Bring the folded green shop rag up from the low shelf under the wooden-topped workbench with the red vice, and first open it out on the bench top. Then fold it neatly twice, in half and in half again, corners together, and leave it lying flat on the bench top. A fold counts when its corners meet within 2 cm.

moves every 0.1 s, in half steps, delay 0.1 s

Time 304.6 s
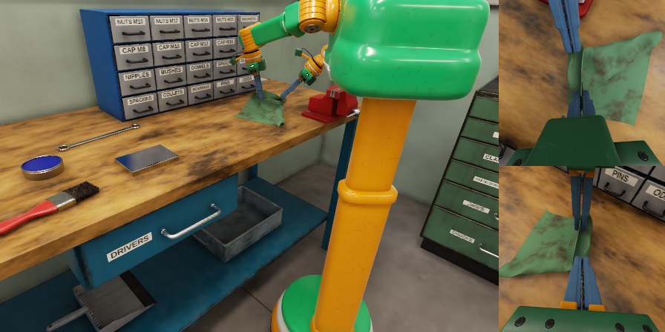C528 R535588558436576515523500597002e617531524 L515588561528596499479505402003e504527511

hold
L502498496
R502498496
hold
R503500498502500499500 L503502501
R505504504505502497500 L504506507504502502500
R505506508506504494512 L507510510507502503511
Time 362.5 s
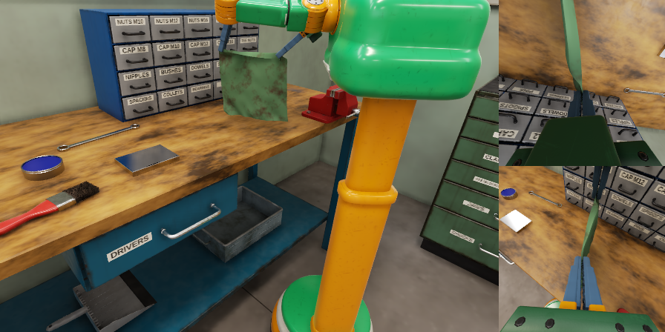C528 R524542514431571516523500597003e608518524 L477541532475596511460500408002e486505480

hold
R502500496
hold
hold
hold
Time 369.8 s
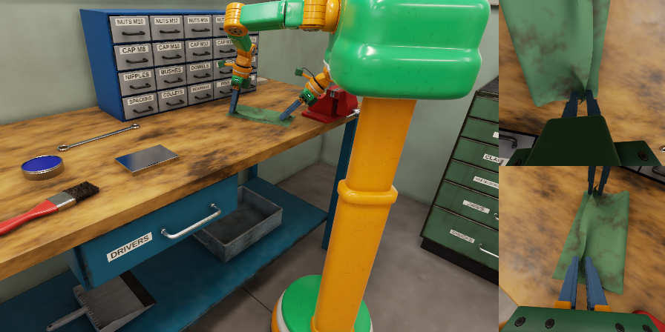C528 R533599528435575510520504598015e622544516 L486598545480598506474500404014e492514498

R500500481 L498498482
R498498479500500500515e496500501 L497498481500500500515
R500500481 L497498481
R499498484 L498498482
R498494487 L500494488
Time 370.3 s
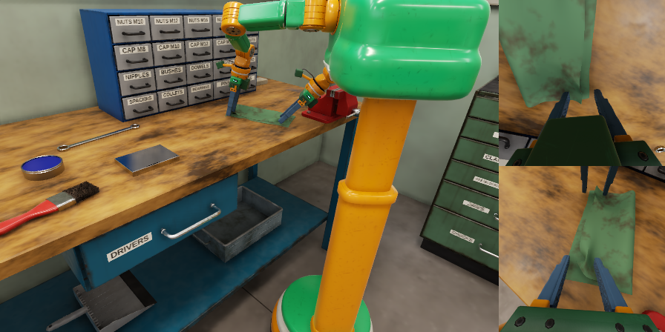C528 R532600524435575510520504598044e621544516 L485598540480598506474500403044e490514494

R501486490 L500486493
R503474493 L502474496
R505462497 L504462499500502500500
R506452498 L508452504
R508444497 L509444511500504500500
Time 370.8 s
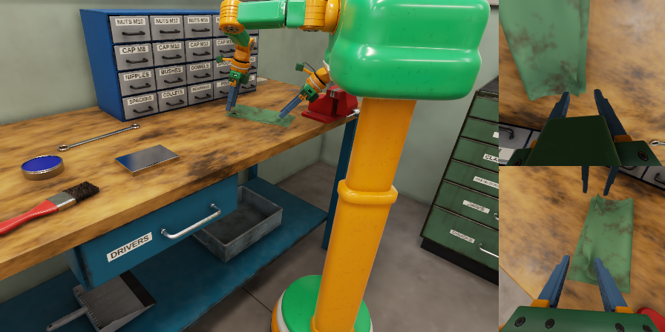C528 R532593522435575510520504598044e622543517 L485592540480598506473501404044e489512491

R508444497 L510446512
R508452497500498500500 L509454511498504501500
R503470498 L506472506
hold
hold
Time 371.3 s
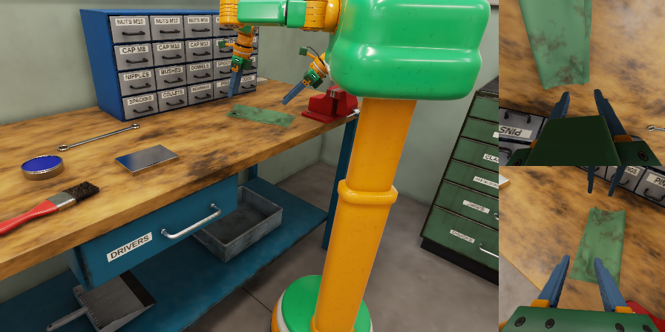C528 R533581523435575510519504598044e623539521 L486581542480598506470500405044e488510490

hold
R500510507500502500460 L506510501498500494460e501494509
R497522517501502497460 L511522505497500485460
R490536525499504496460 L513536508495500477462
R488546532499504496479 L513544513494500473500
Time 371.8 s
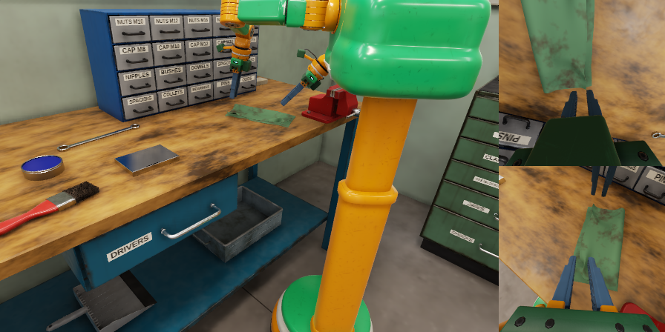C528 R532585525436576510520504598010e622539520 L487584543488599504470500405006e489509492

R491546530501504494500 L510544512495500474500
R495542522 L508540509497500481500
R499538510502502499500 L506534501
R505532497 L502528496501500497500
R510522489 L497520492
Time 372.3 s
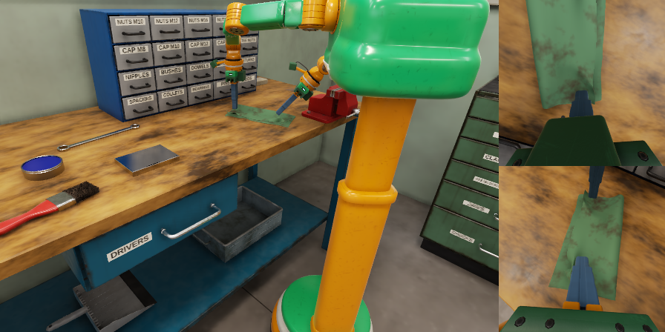C528 R530597531439578512523503597000e616540517 L489596546505600500470502405000e492514500

R509514485 L493512490
R510506482 L491504487
R510502479 L488502486
R512500478 L490500488
R515502478 L490498488
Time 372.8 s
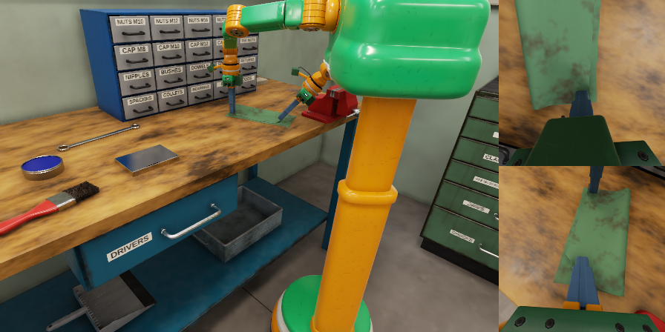C528 R532599527439578512523503597000e618543516 L486599544506600500470502405000e492515499

R513502477 L490498488
R513500477 L488498486
R513500477 L488500486
R512500475 L488500486
R512502475 L487500484
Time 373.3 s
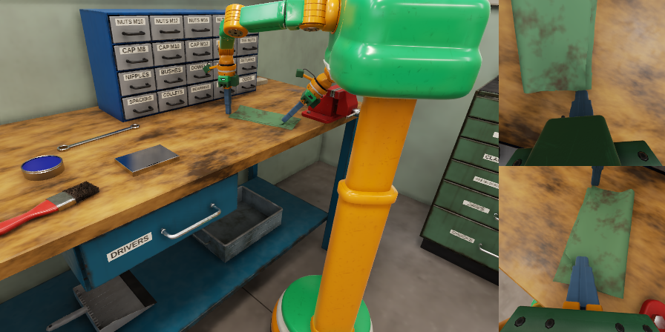C528 R535600521439578512523503597000e622545514 L483599541506600500470502405000e491515497

R512500478 L487498484
R512498478 L487496484
R513494477500500500530 L488492486500500500530
R511484481 L493482490499500503500
R509472485501498502500e506494513 L502468496501502504500
